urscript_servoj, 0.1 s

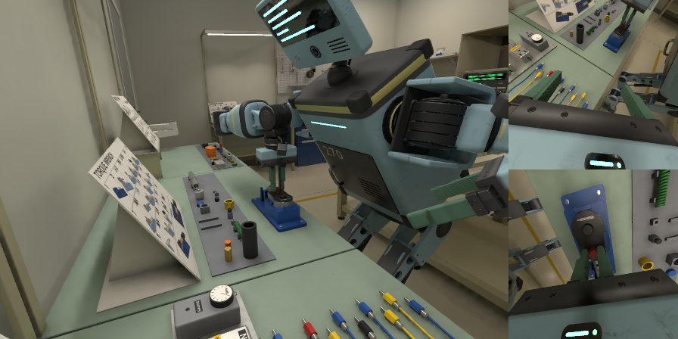R joints 119 17 -83 127 -89 97 20, 330 -26 92, 0 -1 -100, 100 -1 0, 16. L joints 135 127 -89 128 140 -78 -64, 274 405 195, 34 -75 -58, -91 -41 0, 110. Torso joints 333. Base. Camera 632 651 368, -31 -91 -28, -94 34 -6
servoj([2.0709, 0.3029, -1.4555, 2.2115, -1.5544, 1.6898, 0.3461]) # right
rq_move(218) # right
servoj([2.3486, 2.2140, -1.5520, 2.2325, 2.4432, -1.3607, -1.1229]) # left
rq_move(0) # left
set_torso([0.333])
set_base([0.000, 0.000, 0.0000])

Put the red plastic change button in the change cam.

rq_move(255) # right
